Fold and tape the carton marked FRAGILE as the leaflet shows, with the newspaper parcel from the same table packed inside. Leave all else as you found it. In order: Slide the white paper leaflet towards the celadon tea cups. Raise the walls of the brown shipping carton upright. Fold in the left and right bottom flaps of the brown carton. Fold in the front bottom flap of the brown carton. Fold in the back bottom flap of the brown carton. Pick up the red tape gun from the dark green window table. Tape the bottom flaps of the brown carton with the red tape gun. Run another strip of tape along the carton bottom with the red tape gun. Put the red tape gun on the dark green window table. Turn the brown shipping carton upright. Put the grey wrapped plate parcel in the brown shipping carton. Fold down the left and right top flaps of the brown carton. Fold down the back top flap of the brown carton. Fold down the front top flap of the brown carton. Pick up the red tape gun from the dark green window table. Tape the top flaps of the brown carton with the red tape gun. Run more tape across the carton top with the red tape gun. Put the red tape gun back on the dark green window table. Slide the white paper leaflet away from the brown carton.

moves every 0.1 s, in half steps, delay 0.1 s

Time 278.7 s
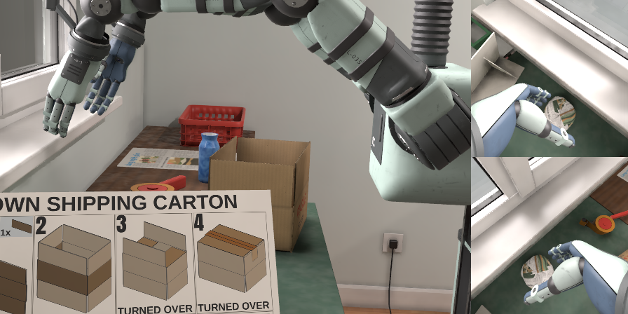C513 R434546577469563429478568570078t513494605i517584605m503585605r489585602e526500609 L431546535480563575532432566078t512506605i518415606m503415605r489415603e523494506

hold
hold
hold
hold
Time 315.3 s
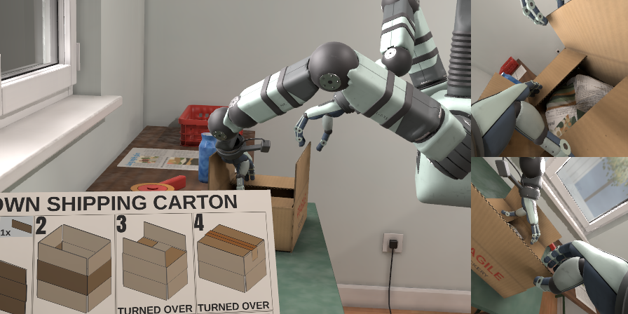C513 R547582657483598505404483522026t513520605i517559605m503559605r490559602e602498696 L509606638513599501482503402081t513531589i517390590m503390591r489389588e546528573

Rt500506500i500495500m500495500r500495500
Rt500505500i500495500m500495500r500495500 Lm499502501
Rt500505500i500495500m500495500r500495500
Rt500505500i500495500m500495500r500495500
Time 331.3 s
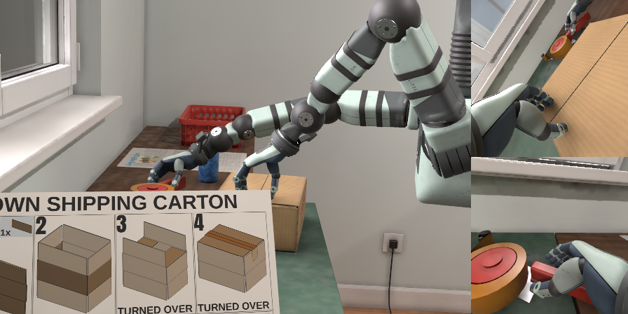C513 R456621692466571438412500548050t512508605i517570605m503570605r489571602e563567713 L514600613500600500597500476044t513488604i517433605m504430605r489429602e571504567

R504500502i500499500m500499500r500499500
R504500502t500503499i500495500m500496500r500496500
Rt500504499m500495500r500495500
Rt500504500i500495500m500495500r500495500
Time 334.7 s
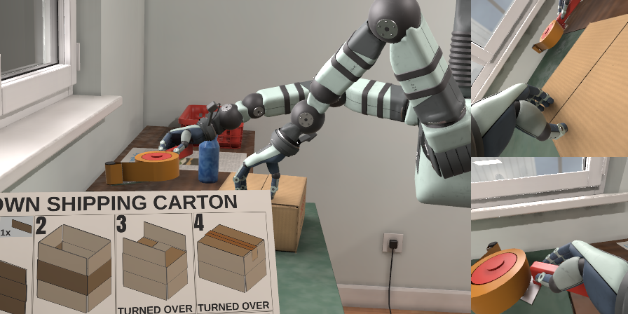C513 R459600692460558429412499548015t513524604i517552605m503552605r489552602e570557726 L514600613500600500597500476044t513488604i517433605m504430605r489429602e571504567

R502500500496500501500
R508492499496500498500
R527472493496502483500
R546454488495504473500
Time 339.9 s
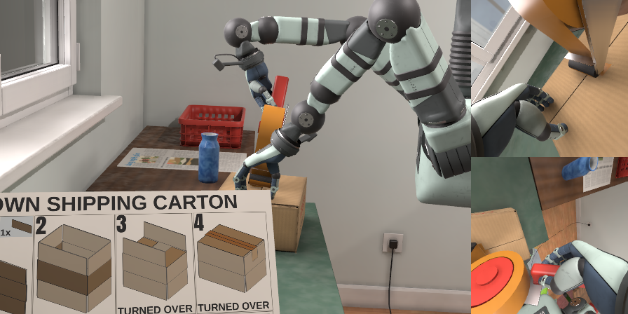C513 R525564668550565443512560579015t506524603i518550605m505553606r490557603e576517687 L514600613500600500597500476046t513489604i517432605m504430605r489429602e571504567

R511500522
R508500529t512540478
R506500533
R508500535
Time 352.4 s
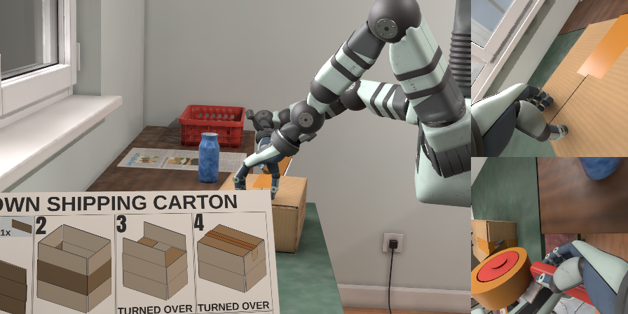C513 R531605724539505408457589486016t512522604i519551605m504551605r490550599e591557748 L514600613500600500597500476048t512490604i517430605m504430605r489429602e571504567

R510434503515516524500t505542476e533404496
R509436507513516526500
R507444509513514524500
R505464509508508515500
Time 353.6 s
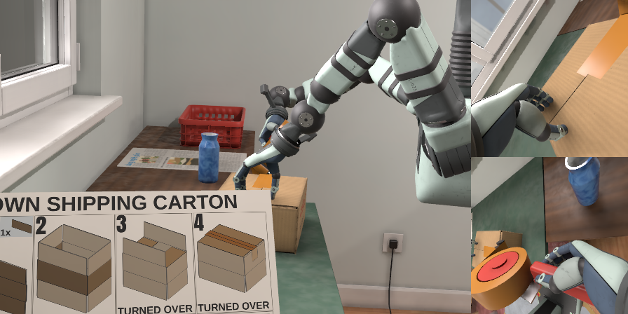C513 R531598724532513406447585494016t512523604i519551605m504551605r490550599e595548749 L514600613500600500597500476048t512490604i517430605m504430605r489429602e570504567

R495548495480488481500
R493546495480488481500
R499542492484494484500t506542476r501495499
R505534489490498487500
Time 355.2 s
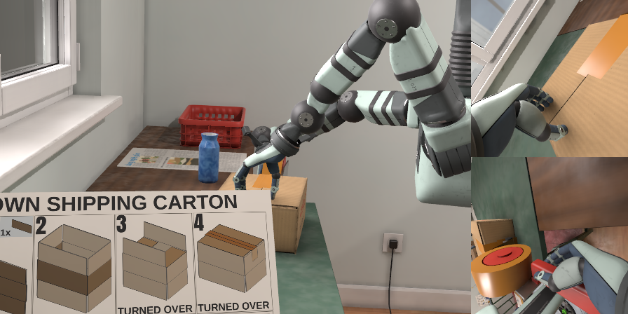C513 R532615718539487409473593475015t517525604i516553605m504551605r490547599e587570746 L514600613500600500597500476048t512490604i517430605m504430605r489429602e570504567

R504490499
R503494494
R501496492
R501500492t498539477r501496498
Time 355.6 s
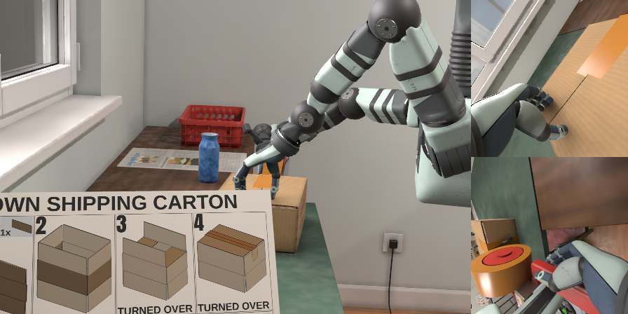C513 R532613717539487409473593475015t517524604i516553605m504551605r490546599e588568746 L514600613500600500597500476048t512490604i517430605m504430605r489429602e570504567

R501500492
R502500488
R500498484
Rt497540477r500497499
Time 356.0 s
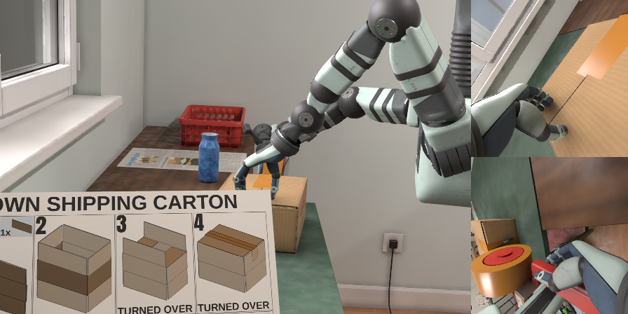C513 R532613716539487409473593476015t517524604i516553605m504551605r491546599e588567746 L514600613500600500597500476048t511491604i517430605m504430605r489429602e570504567

hold
hold
R503498504
R504496515t496540477i501473487
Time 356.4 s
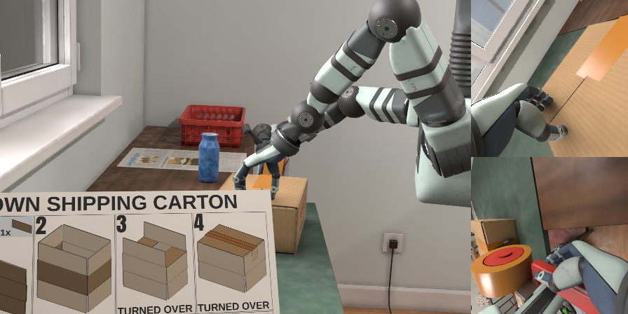C513 R532613716539488409473593476015t516524604i516553605m504551605r491546599e588567746 L514600612500600500597500476048t511490604i517430605m504430605r489429602e571504567

R504488515
R503482508
R500486498
R499494490
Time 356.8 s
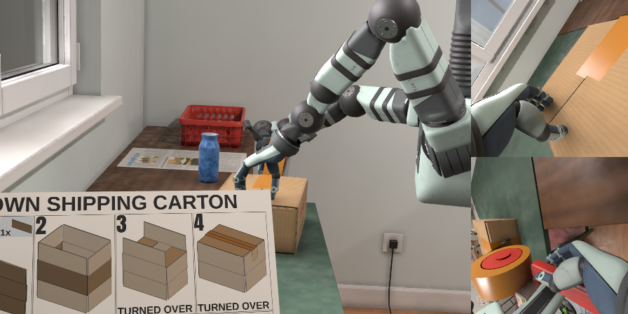C513 R532610718539487409473593476015t514524604i516553605m504551605r491547600e588566747 L514600612500600500597500476048t512490604i517430605m504430605r489429602e571504567

R500500486
R500500488
R499500490
Rt497540477i500474487m500489495
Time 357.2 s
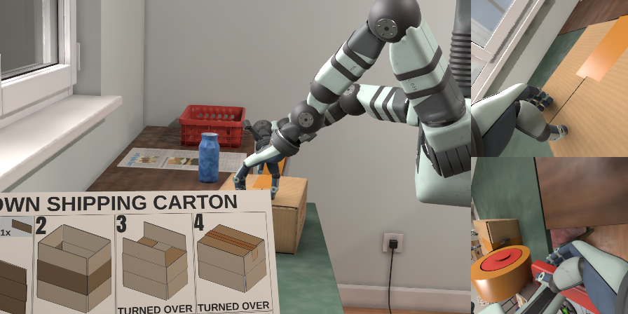C513 R532610716539487409473593476015t514524604i516553605m504551605r491548600e588565747 L514600613500600500597500476048t511491604i517430605m504430605r489429602e570504567

hold
hold
Ri499476489m501490496
Re496490498
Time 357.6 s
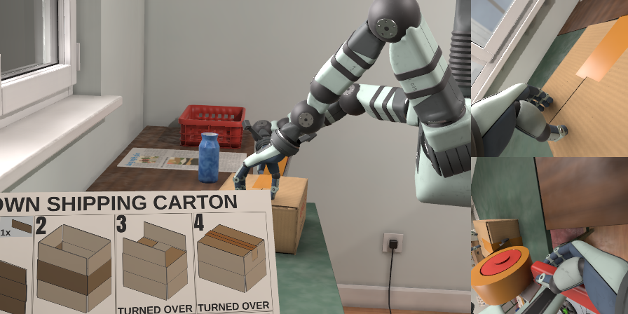C513 R532610716539488409473593476016t512523604i517552604m503551605r490548600e588565746 L514600613500600500597500476048t511491604i517430605m504430605r489429602e570504567

hold
Re495480495
hold
Re493486491
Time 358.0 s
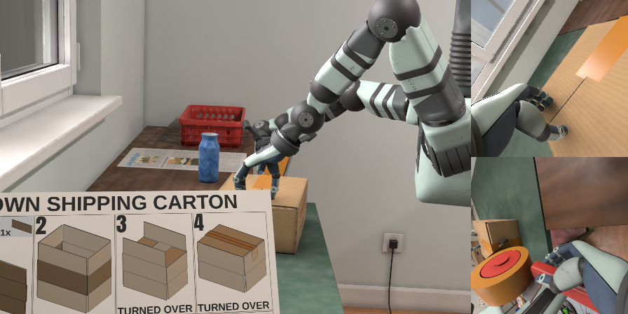C513 R532610716539488409473593476016t511522604i518551605m504551605r491548600e588562746 L514600612500600500597500476048t511491604i517430605m504430605r489429602e570504567

hold
Re487494490
R503500494t501541477i498477489
Re482498484
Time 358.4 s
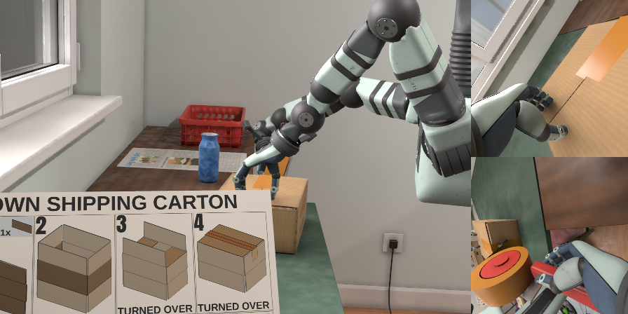C513 R532611716539488409473593476016t511522604i518551605m504551605r491549600e586560745 L514600612500600500597500476048t511491604i517430605m504430605r489429602e571504567

hold
R504492501499500504500e485494488
R510486513503504508500
R513482526506506513500
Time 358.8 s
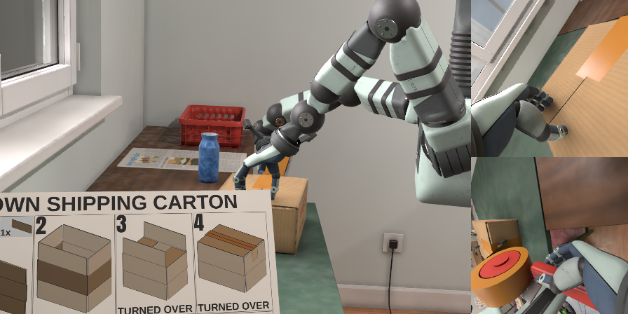C513 R532609716538491408470593478016t511523604i517552605m504551605r490549600e585557744 L514600612500600500597500476048t512491604i517430605m504430605r489429602e571504567

R516484534508508513500
R512470530512510518500
R511442522517516526500
R512420514522520533500t503541477 L504498501
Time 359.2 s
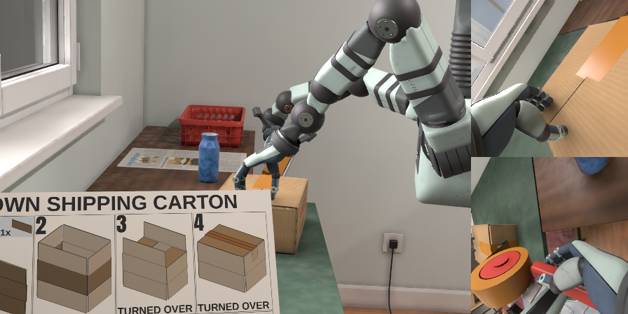C513 R534603722530506405455589492016t511523604i517552605m504551605r490549600e596549750 L514600612500600500597500476048t511491604i517430605m504430605r489429602e571504567

R513414510524520533500 L504478499
R510422497522520533500 L502456496t500501500
R508436473518520531500 L503446494m500499500
R506446456517518528500 L505450491496504503500
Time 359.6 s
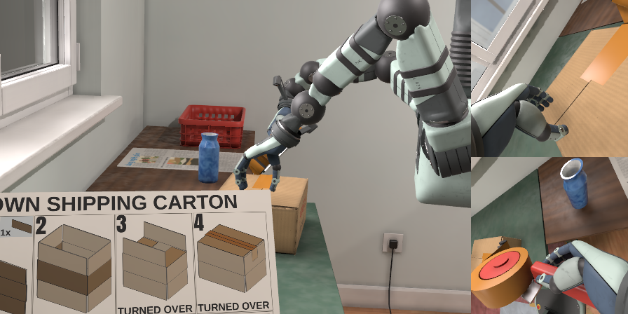C513 R535588721511529405435575515016t511523604i517552605m504551605r490549600e617542756 L514592611500600500597500476049t512491604i517430605m504430605r489429602e576502564

R504452452517518528500 L508460483485512508500
R504452454516518530500 L513466475478516511500e533490482
R506448456516518530500 L519466474476518515500e526498469
R505458442516518530500 L519466474476518515500e514510453
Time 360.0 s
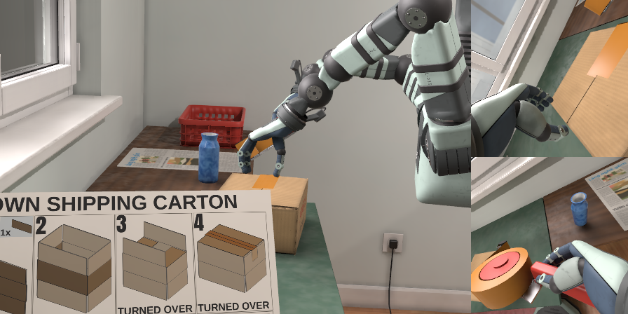C513 R535577710490542410424556535016t511523604i517551605m504551605r490549600e629545759 L516584606491599487594504465050t512492604i517430605m504429605r489429602e584499560

R500482417516516530500 L517468474476518513500e501524442
R497500401514516530500t504541477 L518470472476518513500e494532437
R497504397514516530500 L518470470474518515500e493534441
R499502397516514532500 L518470468474518515500e495534445
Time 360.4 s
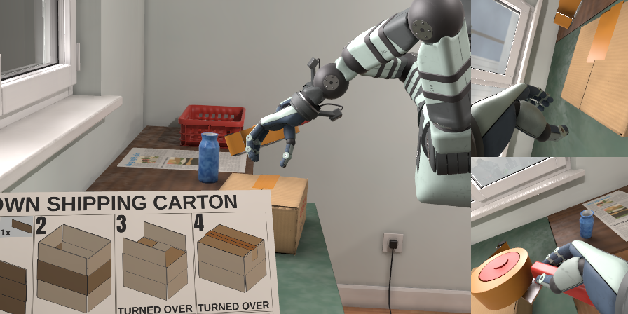C513 R533576690469550419420532550016t511523604i517551605m504551605r490549600e626540757 L520577599478593471587506451050t512492604i517430605m504429605r489429602e584504549

R495504397516514532500 L518472470476518513500e498534449
R493508398513512528500t505541477m499490496 L518472470476518513500e498534453
R494516408505508521500 L518470470476518515500e500536456
R496522417502506514500 L515474478480514512500e499532464
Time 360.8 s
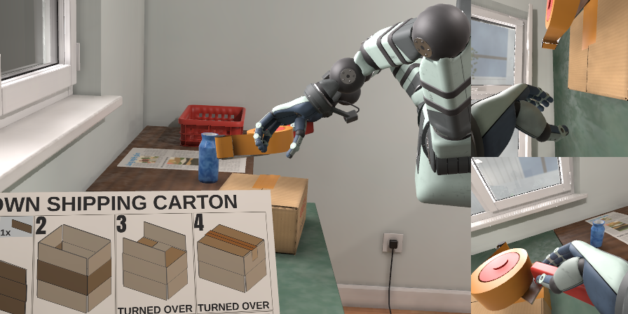C513 R531578668453551428420511559016t511523604i517551605m503551605r490549600e606522742 L523570592463584459579505439050t512492604i517430605m504429605r489429602e585511539

R496524419503504510500 L511486491489506507500e499520480
R494524419503504510500 L506496501496502501500
R492526418503504510500
R494520433501504508500t506542477r501493497
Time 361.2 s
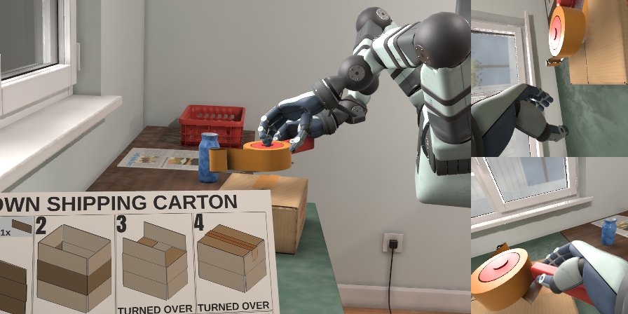C513 R529584650448550431421503562016t511523604i517551605m502551605r490549600e588510708 L523568590460581456577504436050t512492604i517430605m504429605r489429602e585512538

R498510466
R502500496498502504500
hold
hold
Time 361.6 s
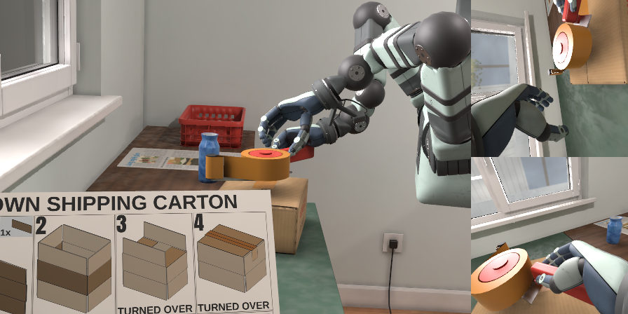C513 R529586646446549432422501563016t511523604i517551605m502551605r491549600e586509697 L523568591460581456577504436050t512492604i517430605m504429605r489429602e585512538

hold
Rt507542477i499478490
hold
R501498504
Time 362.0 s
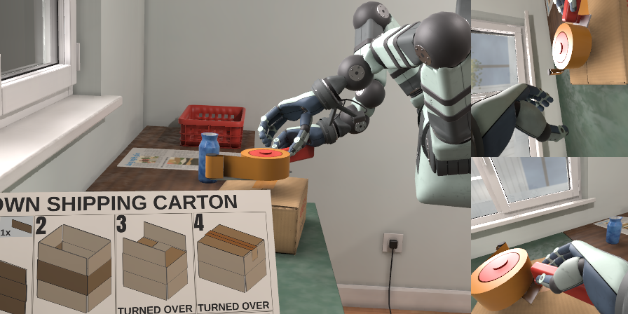C513 R529586645446549432422501563016t511523604i518551605m502551605r491549600e586509697 L523568590460581457577504436050t512492604i517430605m504429605r489429602e585512538

hold
R501498504
hold
Rt507542476
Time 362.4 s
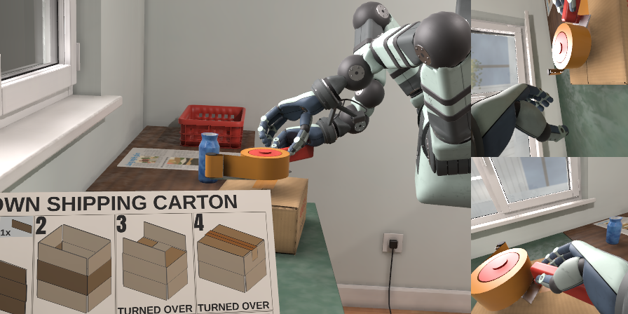C513 R528586646446549432422501563016t511522604i519551605m502551605r491549600e586509698 L523568590460581456577504436050t512492604i517430605m504429605r489429602e585512538

R504500502
R504510501
R504520499496500501500
R504526497494500503500
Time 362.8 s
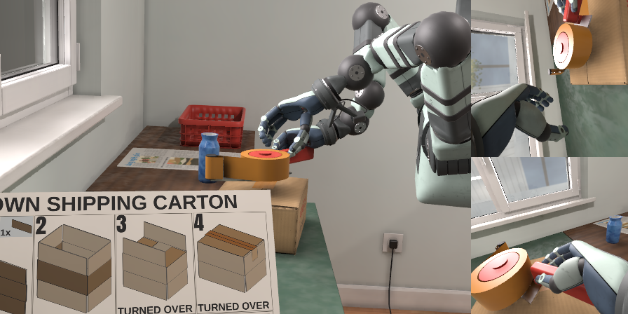C513 R529588645446549432422501563016t512523604i519551605m502551605r491549600e584510695 L523568590460581456577504436050t512492604i517430605m504429605r489429602e585512538

R504526497494500503500
R504522499
R502514500t508542476r500493497
R502512502
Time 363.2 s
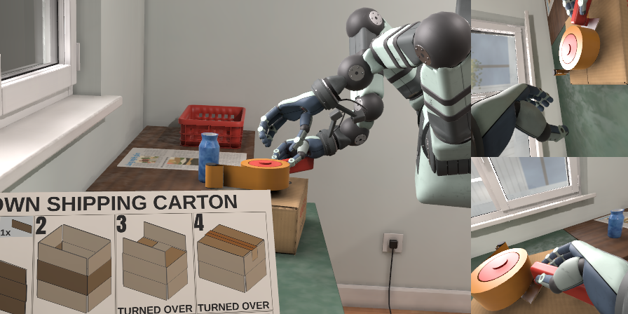C513 R529593644445547431422502563016t512523604i519551605m502551605r491549600e580513690 L523568590460581457577504436050t512492604i517430605m504429605r489429602e585512538

R502512502t506536483i498482492m501492497r500495498
R502508502500500500500t502515496i499493498m500497499r500498499
Rt499500500i501500500m500501500r500501500
R504500502t500499500i502501500
